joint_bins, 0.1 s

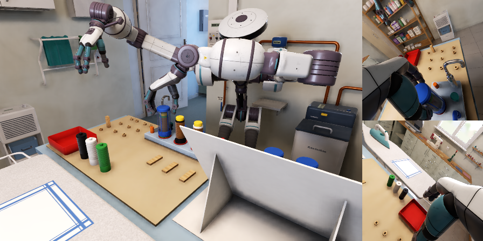R joints 35 110 21 100 103 -69 18, 664 -542 329, 0 0 -100, 100 0 0, 119, tips 21 -13 152, 30 130 154, 6 130 154. L joints 137 18 -87 99 97 -58 6, 657 -221 162, 1 0 -100, -22 97 0, 64, tips 21 -16 153, 30 -100 155, 6 -100 155. Torso joints 283. Base. Camera 1444 192 479, -85 -36 -38, -38 92 -2

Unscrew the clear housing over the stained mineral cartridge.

128 128 128 128 128 128 128 255 128 128 128 128 128 128 128 128 128 121 123 136 117 143 115 89 138 128 128 128 128 128 128 128 128 128 128 128 128 128
